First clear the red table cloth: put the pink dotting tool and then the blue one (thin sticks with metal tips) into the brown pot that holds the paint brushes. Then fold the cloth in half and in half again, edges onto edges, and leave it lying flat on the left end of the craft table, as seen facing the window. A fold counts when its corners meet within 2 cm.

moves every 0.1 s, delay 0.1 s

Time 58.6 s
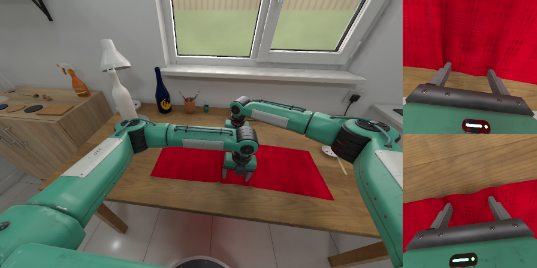C542 R543635384500600501599500485081e603567314 L535636331500600500599500485081e443583337

hold
hold
R502502498500500500495 L499503499500500500495
R504505498 L499506499
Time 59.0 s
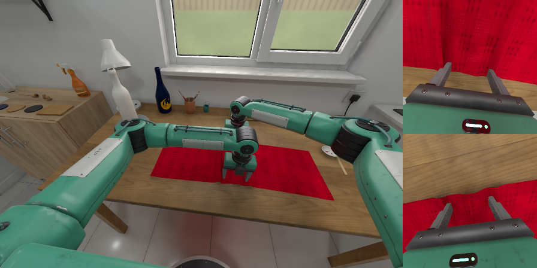C542 R543635384500600500599500485081e603567314 L535636331500600500599500485081e443583337

R503509499 L500509499
R501510499 L500509499
R500507499 L499507499
R500503499 L499503500
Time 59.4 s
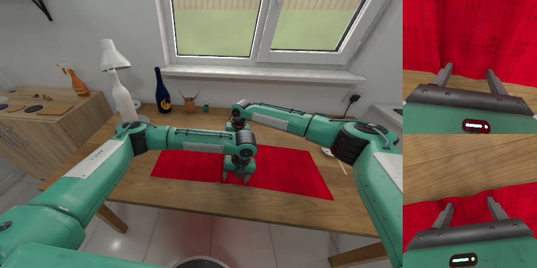C542 R544640383500600500599500485076e604569314 L535640331500600500599500485076e443585337

R499502499 L499503500
hold
hold
hold
R500501499499500500490 L499503500500500500490
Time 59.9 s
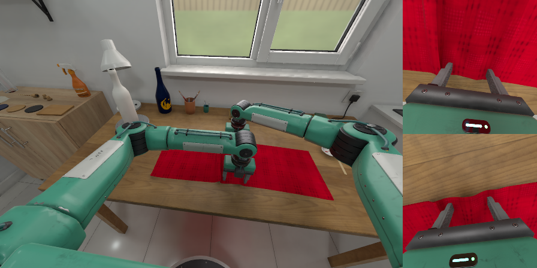C542 R544640384500600501599500485076e604569314 L535640332500600500599500485076e443585337

R500501499499500500490 L499502500500500500490
R499501499500500500490 L499502499500500500490
R499501499500500500490 L499503499500500500490
R500501499500500500490 L499502499500500500490
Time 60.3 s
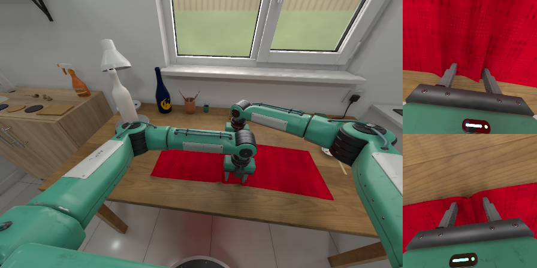C542 R544640384500600500599500485057e604569314 L535640332500600500599500485057e442585337

R500501499500500500490 L499502499500500500490
R500501499500500500490 L500502499500500500490
R500501499500500500490 L500503499500500500490
R500502499500500500490 L499503499500500500490
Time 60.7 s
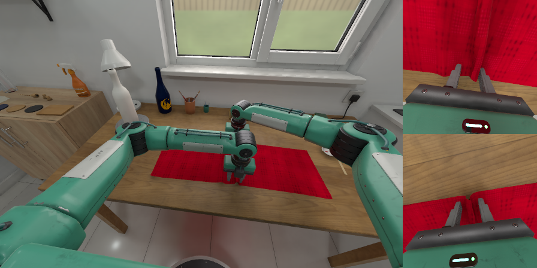C542 R544640384500600500599500485037e604569314 L535640332500600500599500485037e443585337

R500502499500500500490 L499503499500500500490
R500501499500500500490 L499503500500500500490
R499502499499500500490 L499503500499500500490
R499502499499500500491 L499503499499500500490
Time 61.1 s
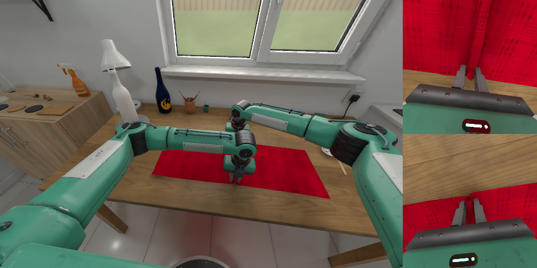C542 R544640384500600501599500485018e604569314 L535640332500600500599500485018e443585337

R500501499500500500491 L499503499500500500491
R500502499500500500495 L499503499500500501494
L500503499500500501494
hold
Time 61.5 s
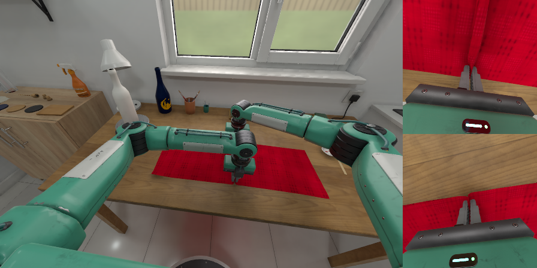C542 R544640384500600500599500485004e604569314 L535640332500600500599500485004e443585337

L499503499
hold
R499502499500500500490
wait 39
R502493499500500499500 L501495499500500499500
R505483498499500498500 L505484498499500497500e501492502
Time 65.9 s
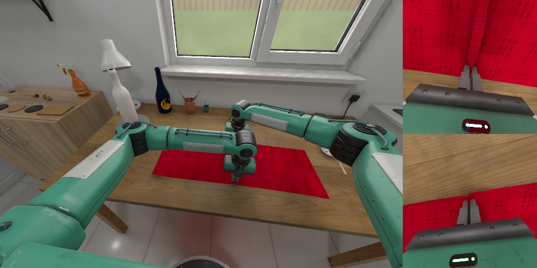C542 R544639383501600500599499485004e604569314 L535639331500600500599500485004e443585337

R509467496499500496500e502479500 L509468496499499496500e501492502
R513455494499500494500e503472499 L512455494499499495500e505482503
R515450494499499493500e504471498 L515451493499500494500e506476504
R515452493499499493500e503474497 L517452494499500494500
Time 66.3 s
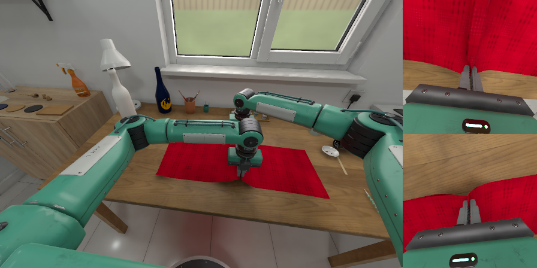C542 R550621382508600499599492486004e607558313 L541622330508600499599492486004e445577338

R517453493499500493500e503473496 L517453494499499494500
R518453493499500494500 L518454493499499494500
R520453493499500494500 L520453492499500493500
R521454492498500493500 L521454491499500493500
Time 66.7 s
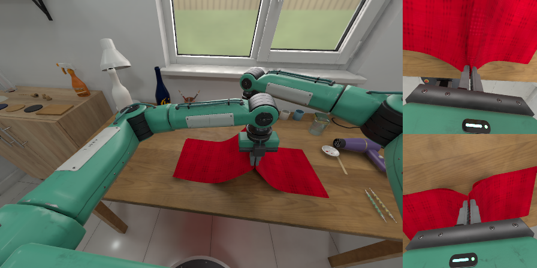C542 R558600379517599498598483486004e610546310 L549601327518598497597482487004e450568339

R522455491498499493500 L522456491499500494500
R522455491499499493500e503473492 L523456491499500494500
R523457491499500493500e501463488 L524457490499499494500
R524456490499500493500e499456485 L525457490500499493500
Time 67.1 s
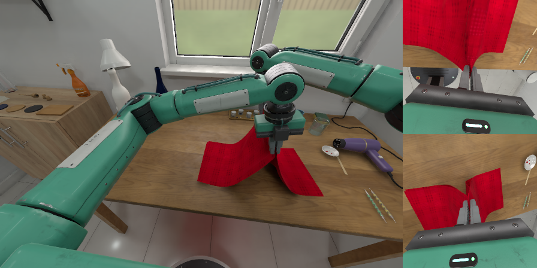C542 R567584375526597496596474487004e612538307 L558584323525597496596474487004e456562338

R527457489499500493500e499458482 L527458489500500493500
R529458489499500493500e498458480 L530459489499500493500
R531462488499500494500e499465480 L532462488499500493500
R533463488499500493500e504476482 L534463488499499493500
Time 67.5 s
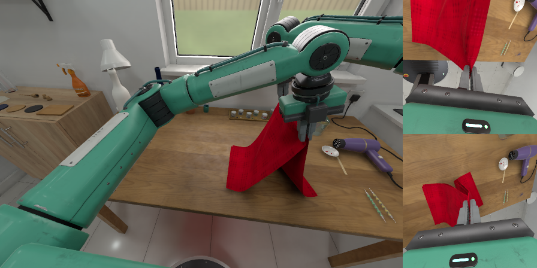C542 R580565371535594495593465488004e612518298 L571566319535594495593465488004e467553335

R535466487499500493500e507485484 L535466487499499494500
R536467487499500493500e505480481 L537468486499500493500
R538469486499499493500e505481480 L539470485499500493500
R536470486499499493500e507487483 L537472486500499493500
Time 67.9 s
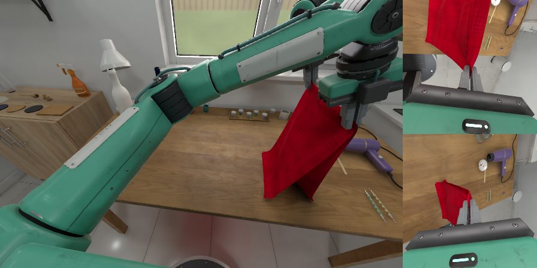C542 R596551365543590494589456489004e615508288 L588551313543590493589456489004e480544329

R528478489499500495500e507494489 L529479489500499494500e519482485
R517486493499500496500 L518487493e509481489
R508493497 L507493498500500498500e502490495
hold
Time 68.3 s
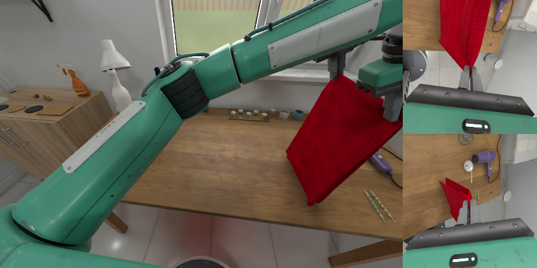C542 R607543362549587493586450490004e618503282 L600543310549587493586451490004e489535321

L498499499
hold
hold
hold
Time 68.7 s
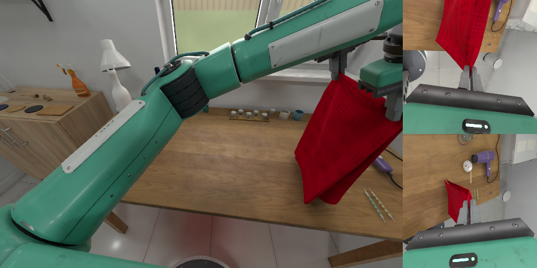C542 R607543361549587493586450490004e619503281 L600543309549587493586450490004e489535321

hold
L498498499
hold
hold
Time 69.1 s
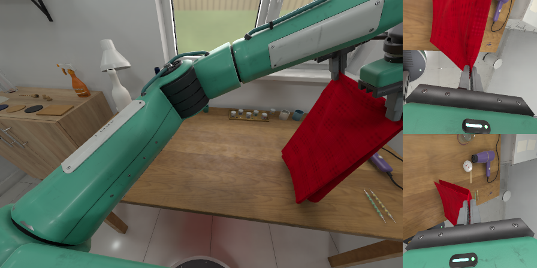C542 R607543361549587493586450490004e619503281 L600543309549587493586450490004e489535321

hold
hold
hold
hold
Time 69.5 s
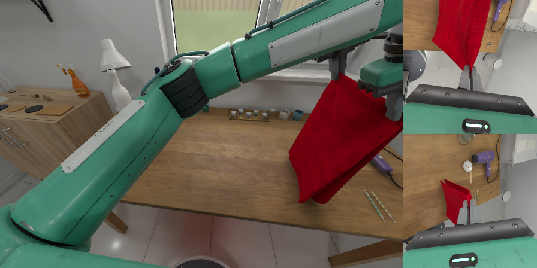C542 R607543361549587493586450490004e619503281 L600543309549587493586450490004e489535321

hold
hold
hold
hold
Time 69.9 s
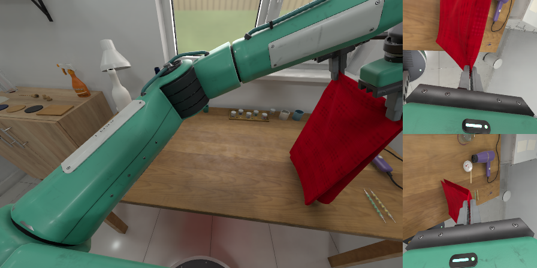C542 R607543361549587493586450490004e619503281 L600543309549587493586450490004e489535321

hold
hold
hold
hold
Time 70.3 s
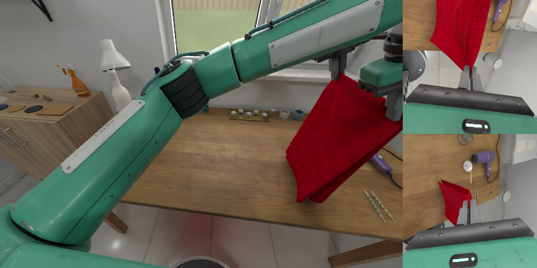C542 R607543361549587493586450490004e619503281 L600543309549587493586450490004e489535321

hold
hold
hold
hold
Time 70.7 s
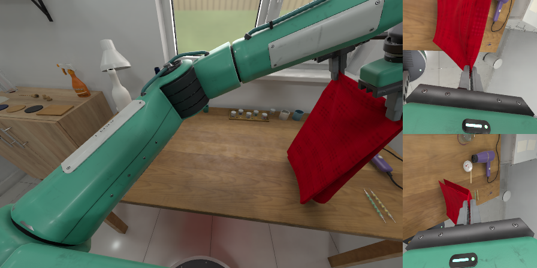C542 R607543361549587493586450490004e619503281 L600543309549587493586450490004e489535321

hold
hold
hold
hold
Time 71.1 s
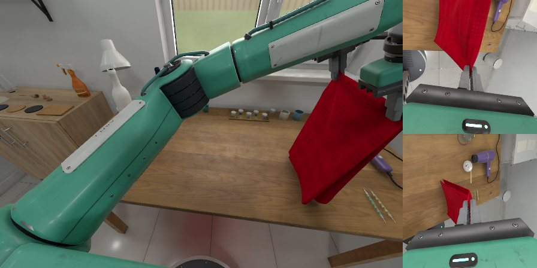C542 R607543361549587493586450490004e619503281 L600543309549587493586450490004e489535321

hold
hold
hold
hold
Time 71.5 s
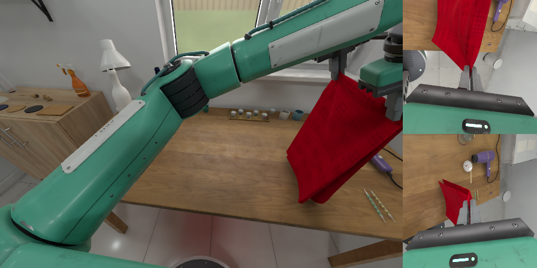C542 R607543361549587493586450490004e619503281 L600543309549587493586450490004e489535321

hold
hold
hold
hold
